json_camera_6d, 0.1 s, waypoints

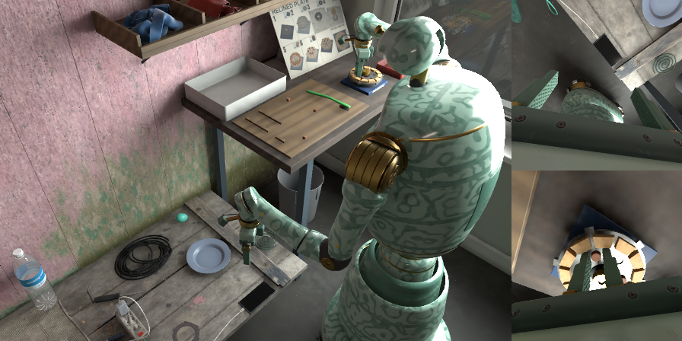R 429 -411 1796, 1 75 66, 2 -66 75, 19. L -19 250 1409, 1 75 66, 16 -65 74, 110. Base. Camera 1746, 0 -75 -66
{"right": {"position": [0.429, -0.411, 1.796], "rotation": [-1.000, -0.009, 0.025, 0.025, -0.657, 0.754], "gripper": 0.019}, "left": {"position": [-0.019, 0.250, 1.409], "rotation": [-0.987, -0.102, 0.125, 0.161, -0.649, 0.743], "gripper": 0.110}, "base": [0.000, 0.000, 0.000]}

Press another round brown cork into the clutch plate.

{"right": {"position": [0.428, -0.415, 1.791], "rotation": [-1.000, 0.004, 0.025, 0.017, -0.654, 0.756], "gripper": 0.022}, "left": {"position": [-0.018, 0.251, 1.409], "rotation": [-0.987, -0.102, 0.125, 0.161, -0.649, 0.743], "gripper": 0.110}, "base": [0.000, 0.000, 0.000]}
